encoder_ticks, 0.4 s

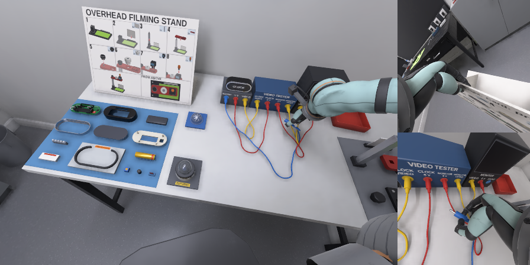R joints 98 99 -119 117 79 -60 141, 432 -435 854, 9 35 -93, 35 -89 -30, 2, tips 15 28 90, 16 47 92, 6 38 53. L joints -66 15 47 106 55 -46 55, -129 630 768, 0 -1 -100, -1 -100 1, 0, tips -2 -44 100, 16 -36 101, 3 -51 107. Torso joints 213. Base. Head -14 46. Camera 150 -20 1324, 55 -17 -82, -24 -97 4
3164,3180,698,3383,2952,1367,3649,2,15,28,90,16,47,92,6,38,53,1294,2221,2583,3253,2669,1521,2678,0,-2,-44,100,16,-36,101,3,-51,107,213,0,0,2048,1885,2568

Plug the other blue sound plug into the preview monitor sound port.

3136,3236,702,3277,3074,1391,3612,0,15,33,88,17,42,89,6,37,54,1293,2221,2584,3255,2668,1518,2680,0,14,-59,95,17,-35,100,3,-40,102,213,0,0,2048,1886,2568
